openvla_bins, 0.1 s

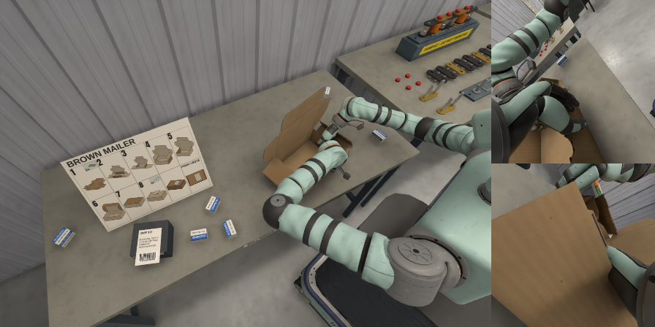R 334 -89 1097, -17 39 91, -72 58 -38, 0, tips 12 33 104, 17 43 105, 5 43 105. L 361 17 990, 2 55 83, -70 60 -39, 25, tips 13 -20 104, 18 -58 106, 3 -58 106. Base. Camera 896, -2 -56 -83

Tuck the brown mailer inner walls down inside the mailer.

128 128 128 128 128 128 0 128 128 128 128 128 128 128 128 128 128 127 128 128 128 128 81 128 128 128 128 128 128 128 128 128 128 128 128
